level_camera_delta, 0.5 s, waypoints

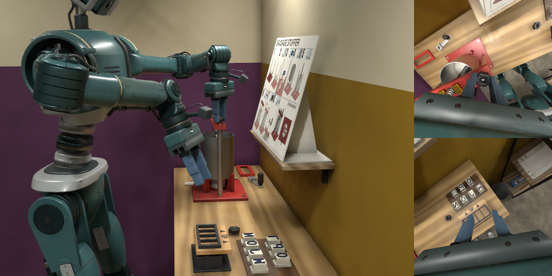R -15 300 1024, 40 91 -13, -32 0 -95, 40. L 39 239 1514, 0 100 1, -59 1 -81, 28. Base. Camera 1326, 0 20 98, 100 1 0

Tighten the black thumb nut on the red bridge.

R500500500499499499500 L500500500500501500513 B500500500
